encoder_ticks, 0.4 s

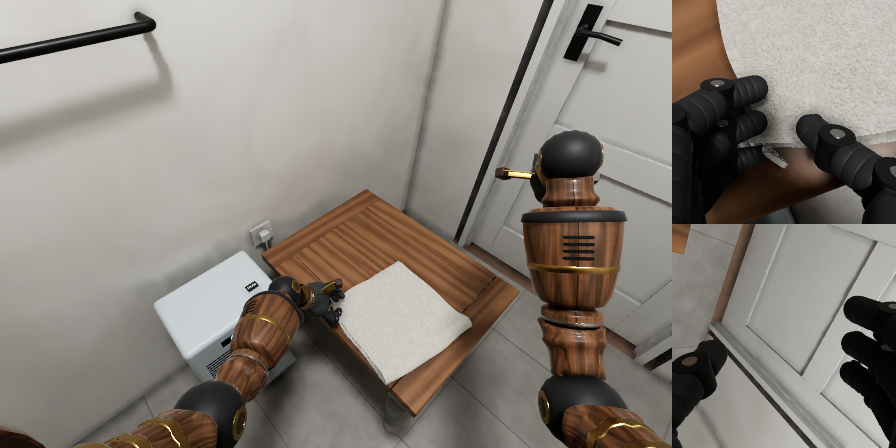R joints 32 13 103 -11 -97 6, 676 -400 887, 56 -41 -72, 76 -9 64, 71, tips 0 -45 145, 23 44 147, 0 44 147, -23 44 147. L joints 26 -8 43 30 -48 2, 639 28 476, 35 -50 -79, -92 -32 -20, 17, tips 0 17 143, 23 -19 146, 0 -18 146, -23 -18 146. Torso joints 607. Head 3 46. Camera 131 4 1332, 70 3 -72, 5 -100 0
2410,2193,3219,1919,939,2112,71,0,-45,145,23,44,147,0,44,147,-23,44,147,2341,1953,2533,2386,1497,2066,17,0,17,143,23,-19,146,0,-18,146,-23,-18,146,607,2080,2568

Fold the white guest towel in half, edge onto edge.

2411,2192,3219,1919,939,2112,72,0,-46,145,23,44,147,0,44,147,-23,44,147,2353,1960,2508,2411,1501,1997,0,0,-6,133,23,-5,142,0,-5,142,-23,-5,141,607,2080,2569
